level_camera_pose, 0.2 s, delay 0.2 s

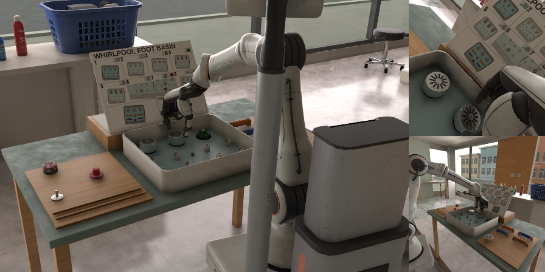R -87 683 1538, -1 100 3, -74 -3 67, 40, tips 21 24 176, 22 109 178, 9 62 105, -14 57 94, -31 55 84. Base. Camera 754, 1 42 91, 100 -2 0
R478671635499600503426497567040t500500500i500500500m500500500r500500500l500500500 B500500500

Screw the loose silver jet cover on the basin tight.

R478671635497600501406497534040t501500500i500499500m499500500
